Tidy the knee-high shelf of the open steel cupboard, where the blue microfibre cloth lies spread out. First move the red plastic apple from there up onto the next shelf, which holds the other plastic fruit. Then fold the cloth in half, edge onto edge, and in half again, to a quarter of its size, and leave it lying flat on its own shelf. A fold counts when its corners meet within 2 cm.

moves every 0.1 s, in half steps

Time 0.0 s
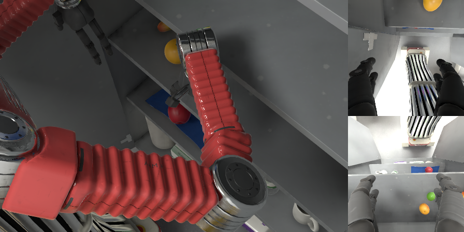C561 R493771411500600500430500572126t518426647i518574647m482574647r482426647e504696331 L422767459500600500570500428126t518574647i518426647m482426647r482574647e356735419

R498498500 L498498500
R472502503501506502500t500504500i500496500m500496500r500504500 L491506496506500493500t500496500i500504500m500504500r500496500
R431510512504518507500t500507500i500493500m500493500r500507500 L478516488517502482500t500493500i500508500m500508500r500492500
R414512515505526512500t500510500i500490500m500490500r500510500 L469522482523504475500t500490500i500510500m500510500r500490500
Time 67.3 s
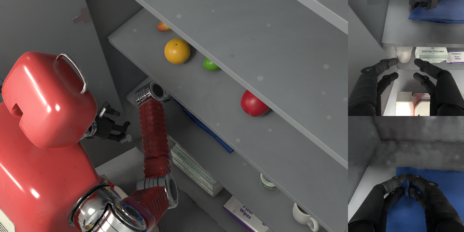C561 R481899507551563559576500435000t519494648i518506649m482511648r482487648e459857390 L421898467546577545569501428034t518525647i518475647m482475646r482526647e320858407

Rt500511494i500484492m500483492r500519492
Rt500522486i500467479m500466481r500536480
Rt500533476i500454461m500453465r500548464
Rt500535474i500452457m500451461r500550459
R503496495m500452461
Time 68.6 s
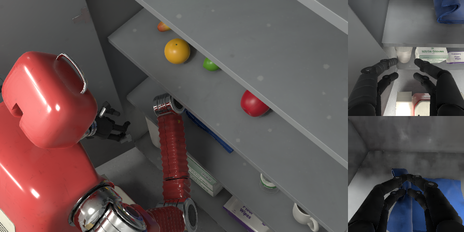C561 R499884488550564559576500435000t519497646i518505648m482508646r482491647e473862373 L421898467546577544569501428034t518525647i518475647m482475646r482526647e320858407

R559496437e537506441
R556508440e534504440
R553518445
R545526452
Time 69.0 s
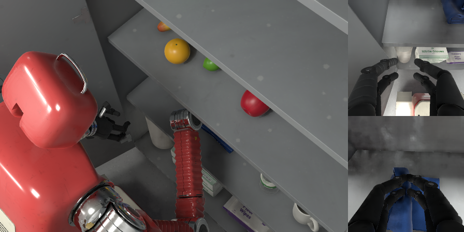C561 R511885475550564559576500435000t519497646i518505648m482508646r482491647e480863360 L421898467546577544569501428034t518525647i518475647m482475646r482526647e320858407

R542532455
R539532458
R539532460e519496457
R534530463
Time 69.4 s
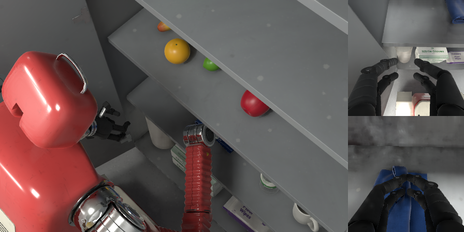C561 R520893466550564558576500434000t519497646i518505648m482508646r482491647e483863350 L421898467546577544569501428034t518525647i518475647m482475646r482526647e320858407

R518516478
hold
R500498500
hold
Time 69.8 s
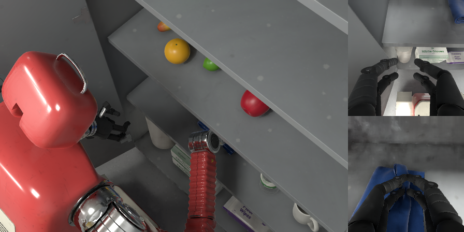C561 R522895463550564558576500435000t519497646i518505648m482508646r482491647e484863347 L421898467546577545569501428034t518525647i518475647m482475646r482526647e320858407

hold
hold
R504498493
R509498488t500532476i500453458m500453462r500548461
Rt500521485i500464473m500465476r500537475
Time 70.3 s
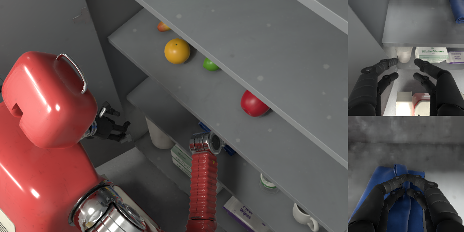C561 R523895461551564558576500434000t519497646i518505648m482508646r482491647e484863346 L421898467546577545569501428034t518525647i518475647m482475646r482526647e320858407

Rt500498497i500493492m500492494r500509493
Rt499481501i500517499m500514500r500487499
Rt500480501i500520500m500517500r500484499
Ri500519502m500518501r500483500
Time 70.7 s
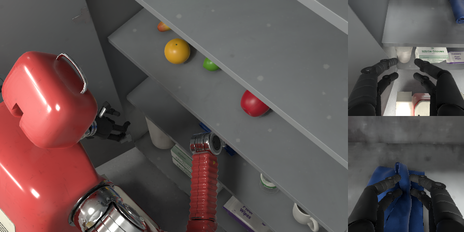C561 R523896461550564558576500434023t519479647i518518646m482520646r482480646e484863346 L421898467546577544569501428034t518525647i518475647m482475646r482526647e320858407

Rm500511501r500489501
Rt500498500m500503500r500497500
R500492500m500499500
R498472500m500498500r500502500
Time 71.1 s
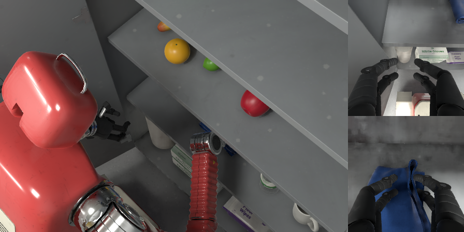C561 R523895461550564558576500434034t519475647i518525647m482526647r482474646e484863346 L421898467546577544569501428034t518525647i518475647m482475646r482526647e320858407

R497448497
R488436491500502498500e512496495
R474436481503502497500e501500486
R454442470508504494500e480510472
